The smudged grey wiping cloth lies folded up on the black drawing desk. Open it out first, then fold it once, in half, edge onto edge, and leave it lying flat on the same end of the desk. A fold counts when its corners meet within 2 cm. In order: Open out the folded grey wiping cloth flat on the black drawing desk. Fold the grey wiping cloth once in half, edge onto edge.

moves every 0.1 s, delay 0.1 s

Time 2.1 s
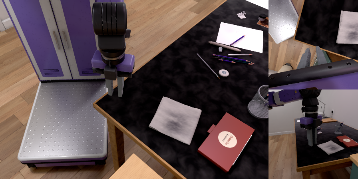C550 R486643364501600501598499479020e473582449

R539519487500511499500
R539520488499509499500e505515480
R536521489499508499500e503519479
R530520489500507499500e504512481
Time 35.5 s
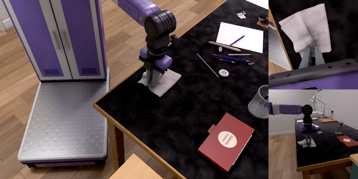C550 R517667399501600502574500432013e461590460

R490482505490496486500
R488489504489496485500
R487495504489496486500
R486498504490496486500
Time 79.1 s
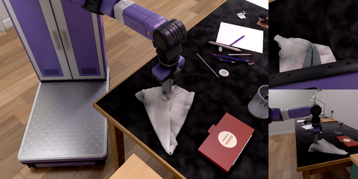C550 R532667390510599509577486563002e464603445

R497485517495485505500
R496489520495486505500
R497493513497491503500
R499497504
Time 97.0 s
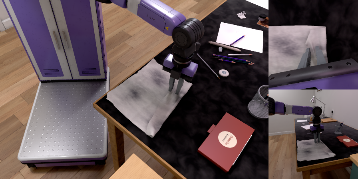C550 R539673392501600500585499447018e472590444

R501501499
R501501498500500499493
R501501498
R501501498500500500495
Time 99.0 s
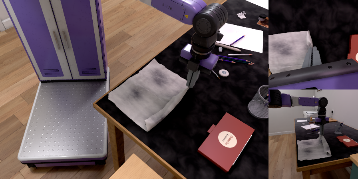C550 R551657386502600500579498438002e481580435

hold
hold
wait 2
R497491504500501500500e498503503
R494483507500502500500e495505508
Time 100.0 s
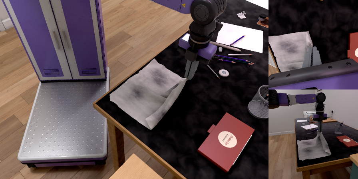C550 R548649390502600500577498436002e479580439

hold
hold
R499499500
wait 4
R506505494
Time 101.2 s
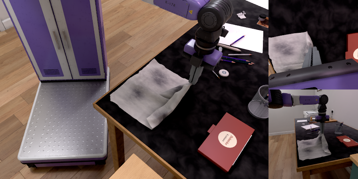C550 R552653387501600500576499435002e482580432

R517527490501504499500
R513523493501503498500
R509518495500502498500
R504510498
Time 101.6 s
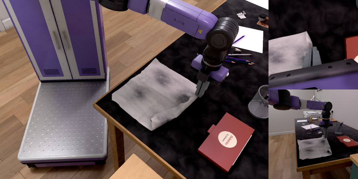C550 R561667382501600500572499431002e485583417

R501502499
hold
hold
R499498500500500500516
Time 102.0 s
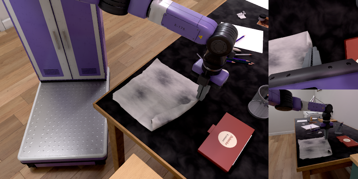C550 R562670381502600500572498430002e485584415

R498498501500500500530
R496498502
R495499503
hold
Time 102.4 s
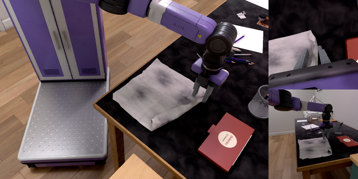C550 R561670381502600500572498430032e485584416

hold
R499498501
hold
hold
R501502501500499499500
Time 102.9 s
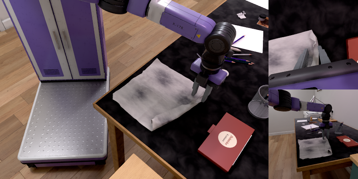C550 R561670382502600500572498430032e484584417

R504506502500499498500
R507504501500498497500
R509500500499497496500
R510498499499497495500
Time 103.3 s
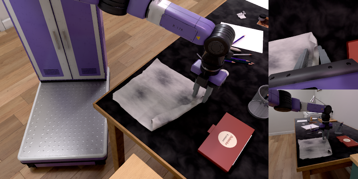C550 R563672382505600500573496432032e484585416

R510498498500498495500
R510496496500499495500
R511494495499500495500
R511492495499500495500
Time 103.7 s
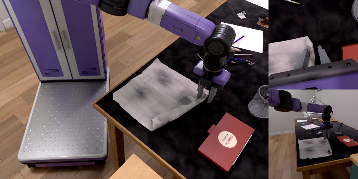C550 R568671381512599499575491434032e484585416

R511492494499500495500
R512494494499500494500
R513497494499500493500
R512501493499500493500
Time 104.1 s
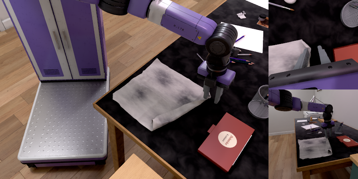C550 R573669379519598498574484434032e485584415

R511501492499500494500
R507495495500500496500
R501487500
R497484504499496501500
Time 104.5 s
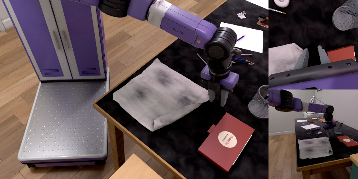C550 R578669376527596497572477434032e485585414

R495485506499492503500
R493489508498489505500
R490493511498486507500
R489496512498484507500
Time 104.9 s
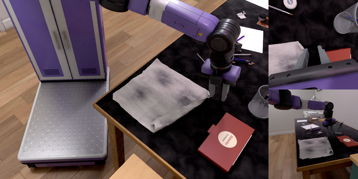C550 R577664377525597498578479441032e485582417

R488497511498484506500
R489499512498484505500
R489501512499484504500
R489504511499484504500
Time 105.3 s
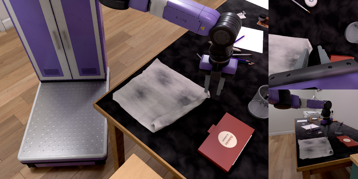C550 R572663383515599499592486464032e485581418

R490506509499486504500
R494503506499491503500
R497500502
hold
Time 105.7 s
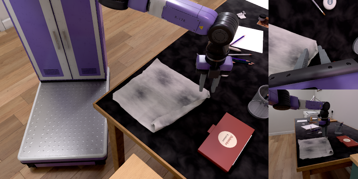C550 R569665387510600500598491484032e484583419

hold
R502505499500499498500
R505511498499497495500
R506513497499497495500
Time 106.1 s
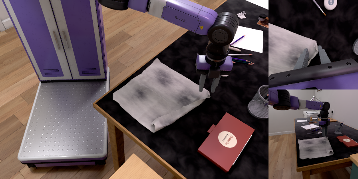C550 R569666387510599500598490485032e484583419

R507510498500499495500
R509505500500500494500
R511499501499500494500
R513495500499500494500
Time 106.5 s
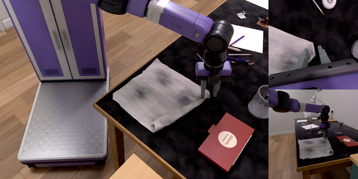C550 R573671386518598500598482487032e483586419

R513495500500500494500
R514495500500500493500
R515496499500500493500
R514499499499500493500
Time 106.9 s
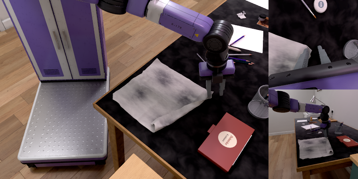C550 R579669386527596499595473487032e483586419

R513500498499500493500
R507500499
R502498499500500498500
R500492500
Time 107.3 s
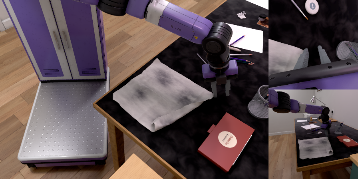C550 R584670385535594498593465488032e483587418

R499486500500500500500
R495481500500499503500e502495502
R490480499500497506500
R483481496500495510500
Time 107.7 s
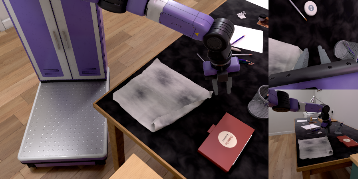C550 R584665385534594498593466488032e483585420

R475483494500494513500
R469487492500494515500
R466489490499493515500
R465490488499490512500
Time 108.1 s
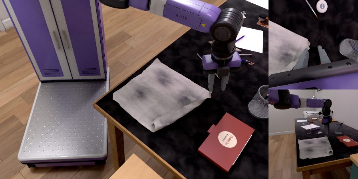C550 R576659383520598500598480495032e485581418

R465492488500487508500
R463496486500485505500
R462497484499483503500
R462498481499483503500
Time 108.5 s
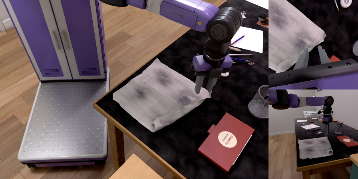C550 R559656378504600502599495515032e484582423

R466498482500485503500
R479499488500491502500
hold
R498499500500499501500
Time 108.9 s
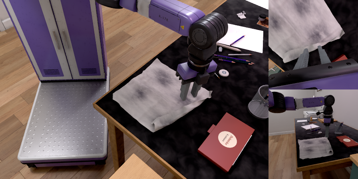C550 R546655371502600502594498535032e481587427

hold
hold
R492499495500508500490
R485500490500515500500
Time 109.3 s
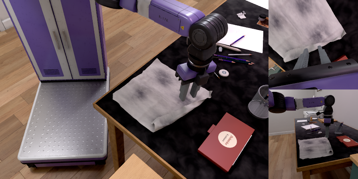C550 R546655371501600502593499535032e481587427

R483500488500517500500
R483499489500518500500
R483499489500518500500
R483499489499518500500e497505502
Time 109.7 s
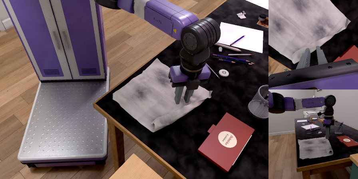C550 R539656366501600502599498511022e480588429

R482499489499518500500
R482499490500517500500
R483500490500517500500
R483501491500518501500
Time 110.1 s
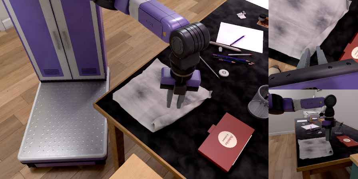C550 R532656361502600501599498484022e479589430

R482503491500518501500
R481504490500517500500
R482505490500517500500
R482506491500518500500
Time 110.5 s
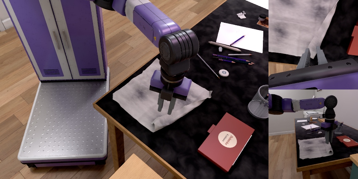C550 R524657357502600501591499459022e479589430

R483507492500518500500
R484508493500516500500
R490505495499510500500
hold
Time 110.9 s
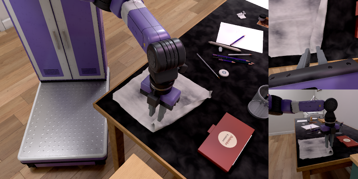C550 R517661354502600501579499438022e478591430

hold
hold
R499506501500498500500
R499514501500497500500
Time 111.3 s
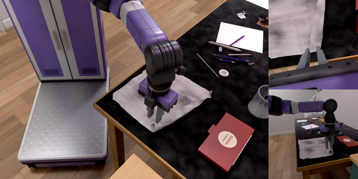C550 R516662353502600500575498434022e478591431

R500516500500497500500
R500515498
R501513498
R502510498
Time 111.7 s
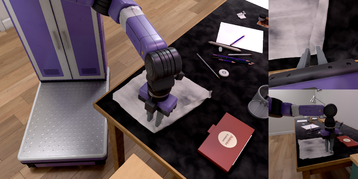C550 R516669353502600500577499437022e477594429

R502505499
hold
hold
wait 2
R499500500
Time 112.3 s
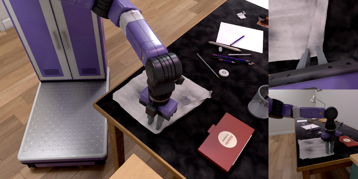C550 R517672352502600500577498437022e477595428

hold
R499501500
R499501500
R499501500
